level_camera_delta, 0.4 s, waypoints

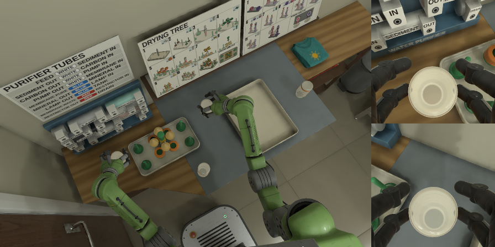R 90 1213 520, -56 74 38, 55 -1 83, 51, tips 18 -34 147, 18 33 147, -18 34 147, -18 -35 147. L -317 1208 268, -6 74 67, 99 0 10, 51, tips 18 33 147, 18 -33 146, -18 -35 147, -18 35 147. Base. Camera 1397, 0 95 33, 100 1 0

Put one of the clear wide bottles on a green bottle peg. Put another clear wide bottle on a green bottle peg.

R450451414499481500500t500500500i500500500m500496500r500504500 L540445546500500500501t500500500i500500500m500504500r500496499 B500500500
